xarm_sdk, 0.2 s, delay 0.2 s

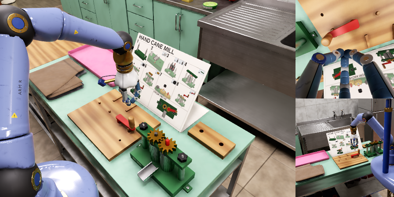R 505 172 128, 1 1 -100, 80 60 1, 2, tips 0 -10 147, 5 3 147, -10 6 147. Base. Camera 116 -414 720, 49 59 -64, 74 -67 -5
arm.set_servo_cartesian([504.9, 172.4, 127.7, 179.5, -0.1, 126.8])
arm.set_gripper_position(10)
arm.move_thumb(0.0, -9.8, 147.5)
arm.move_index(4.6, 3.0, 147.1)
arm.move_middle(-9.6, 5.6, 147.1)
base.move(0.0, 0.0, 0.0)

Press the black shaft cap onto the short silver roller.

arm.set_servo_cartesian([515.1, 127.6, 119.1, 179.8, -0.4, 102.2])
arm.set_gripper_position(219)
arm.move_thumb(0.0, -26.2, 146.1)
arm.move_index(22.1, 12.7, 146.6)
arm.move_middle(-22.2, 13.2, 146.7)
base.move(0.0, 0.1, 0.0)
